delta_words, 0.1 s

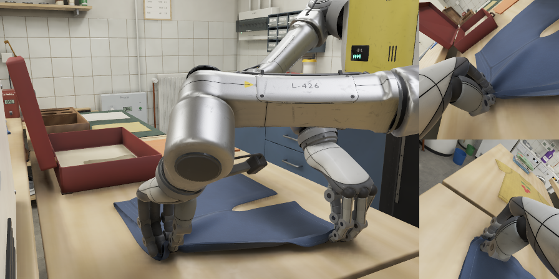R 221 294 574, 0 100 0, 41 0 -91, 0, tips 16 35 134, 24 49 134, 7 50 135, -11 51 132. L -61 294 531, -4 100 8, 52 9 -85, 0, tips 19 -51 130, 22 -65 136, 6 -59 134, -11 -56 131. Base. Camera 311, 0 23 97, 100 1 0

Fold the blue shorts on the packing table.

R right 1 down 4 tipaway 0t505540481i494482490m498490494r500501500 L left 1 down 4 tipaway 0t503475486i499525490m500509496r500499500 B500500500
